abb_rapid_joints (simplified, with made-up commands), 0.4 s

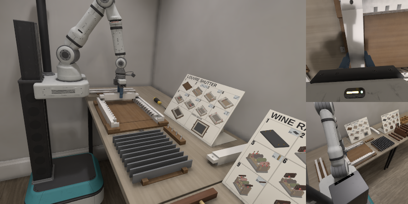R joints 20 29 141 -1 10 -21, 369 -111 70, 0 0 -100, 3 -100 0, 40. Torso joints 569. Base. Camera 45 -1272 445, 43 85 -32, 90 -42 9
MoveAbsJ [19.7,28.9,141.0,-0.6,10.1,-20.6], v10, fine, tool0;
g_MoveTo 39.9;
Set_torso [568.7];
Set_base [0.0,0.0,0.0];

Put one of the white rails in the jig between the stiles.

MoveAbsJ [19.6,29.9,141.1,-0.6,9.0,-20.4], v20, fine, tool0;
g_MoveTo 0.9;
